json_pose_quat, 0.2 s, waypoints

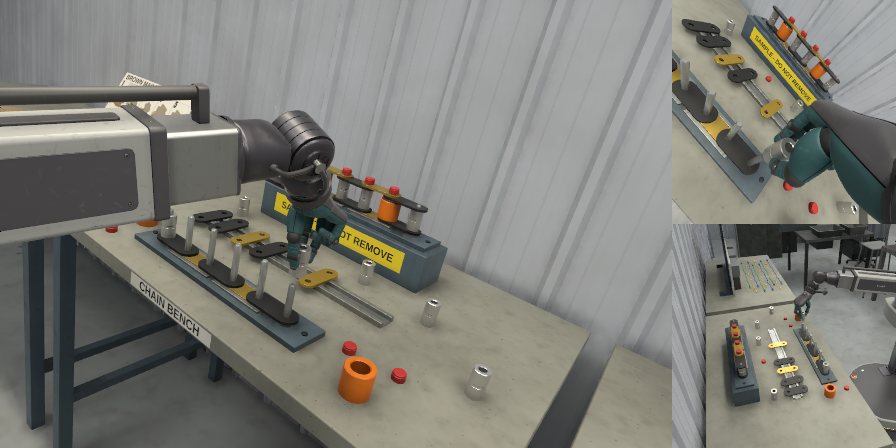R 680 -23 988, 0 0 -100, 94 35 0, 20, tips 15 26 122, 24 61 123, 6 62 123, -8 28 64, -17 31 56. Base. Camera 170 -496 1311, 73 59 -35, 68 -71 21
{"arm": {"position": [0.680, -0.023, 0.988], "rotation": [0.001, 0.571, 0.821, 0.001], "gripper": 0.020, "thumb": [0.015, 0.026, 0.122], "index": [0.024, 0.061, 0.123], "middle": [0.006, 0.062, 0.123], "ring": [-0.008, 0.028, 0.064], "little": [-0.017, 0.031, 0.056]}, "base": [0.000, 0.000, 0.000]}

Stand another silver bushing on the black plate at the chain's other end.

{"arm": {"position": [0.677, -0.019, 0.989], "rotation": [-0.001, 0.572, 0.820, 0.001], "gripper": 0.005, "thumb": [0.018, 0.048, 0.114], "index": [0.022, 0.049, 0.120], "middle": [0.005, 0.053, 0.119], "ring": [-0.008, 0.028, 0.063], "little": [-0.016, 0.031, 0.057]}}
